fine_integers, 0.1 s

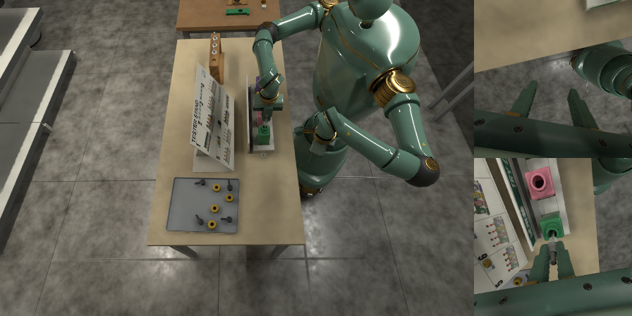R 484 83 216, -1 0 -100, -94 35 1, 13. L 379 301 211, 1 0 -100, -72 -70 -1, 50. Base. Camera 783 633 1071, -13 -43 -89, -94 34 -3
48361,8294,21556,17889,-25771,-50,1251,37869,30148,21054,-28878,12235,-76,4995,0,0,0

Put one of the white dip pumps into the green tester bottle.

48375,8213,20427,17916,-25786,-36,899,37851,30124,21064,-28875,12236,-73,4995,6,-24,4
